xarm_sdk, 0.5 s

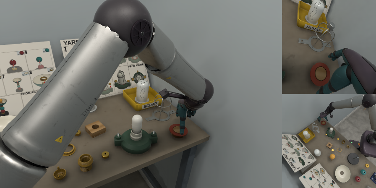R 667 -124 59, 0 0 -100, 91 42 0, 96, tips 15 -9 124, 23 102 125, 7 102 125, -10 40 66, -21 39 60. Camera 6 -278 558, 77 39 -50, 48 -87 6
arm.set_servo_cartesian([666.9, -123.7, 59.4, -179.9, -0.1, 114.5])
arm.set_gripper_position(850)
arm.move_thumb(15.4, -9.0, 124.0)
arm.move_index(23.3, 102.5, 125.3)
arm.move_middle(6.7, 101.9, 125.2)
arm.move_ring(-10.0, 40.3, 66.2)
arm.move_little(-21.3, 39.0, 59.8)

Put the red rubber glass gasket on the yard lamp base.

arm.set_servo_cartesian([666.8, -122.9, 50.7, -180.0, -0.1, 114.5])
arm.set_gripper_position(836)
arm.move_thumb(15.4, -7.0, 124.0)
arm.move_index(23.2, 102.4, 125.3)
arm.move_middle(6.6, 101.8, 125.2)
arm.move_ring(-10.1, 40.4, 66.2)
arm.move_little(-21.3, 39.5, 59.1)
